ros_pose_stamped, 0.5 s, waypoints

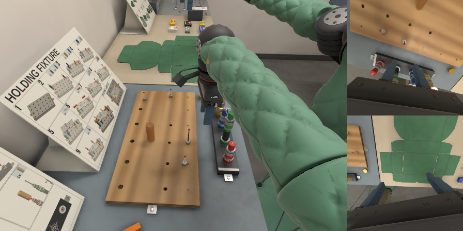R 528 -612 273, 0 0 -100, 0 -100 0, 110. L 605 -83 111, 0 0 -100, -17 -99 0, 44. Base. Camera 798 336 516, -17 -72 -67, -98 22 1
right_pose: {position: {x: 0.5278, y: -0.6117, z: 0.2733}, orientation: {x: -1.000, y: 0.000, z: 0.001, w: 0.001}}
right_gripper: {position: 0.1100}
left_pose: {position: {x: 0.6046, y: -0.0830, z: 0.1110}, orientation: {x: 0.996, y: -0.086, z: -0.002, w: 0.001}}
left_gripper: {position: 0.0436}
base: {forward: 0.0000, left: 0.0000, turn_left: 0.000}

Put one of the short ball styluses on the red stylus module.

right_pose: {position: {x: 0.5281, y: -0.6120, z: 0.2734}, orientation: {x: -1.000, y: 0.000, z: 0.001, w: 0.001}}
left_pose: {position: {x: 0.6836, y: -0.0024, z: 0.0623}, orientation: {x: 0.999, y: -0.052, z: -0.002, w: 0.000}}
